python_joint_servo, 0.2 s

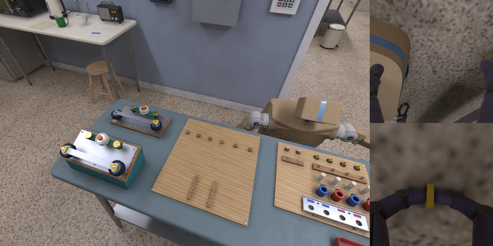R joints 34 33 -46 47 -32 -24 13, 293 -410 2, 0 0 -100, 65 76 0, 4, tips 0 -12 130, 0 8 131. L joints 29 79 -29 136 -66 -19 -29, 292 341 315, 8 -24 -97, 94 34 0, 126, tips 0 75 146, 0 -74 147. Torso joints 10. Base. Camera 1146 -550 1653, -69 -14 -71, -20 98 0
right.servo_j([0.589, 0.584, -0.794, 0.818, -0.566, -0.420, 0.223])
right.gripper.move(0.004)
right.move_thumb(0.000, -0.012, 0.130)
right.move_index(0.000, 0.008, 0.131)
left.servo_j([0.514, 1.381, -0.512, 2.367, -1.151, -0.327, -0.507])
left.gripper.move(0.126)
left.move_thumb(0.000, 0.075, 0.146)
left.move_index(0.000, -0.074, 0.147)
torso.move(0.010)
base.move(0.000, 0.000, 0.000)

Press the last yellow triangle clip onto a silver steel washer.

right.gripper.move(0.000)
right.move_thumb(0.000, -0.011, 0.130)
right.move_index(0.000, 0.004, 0.131)
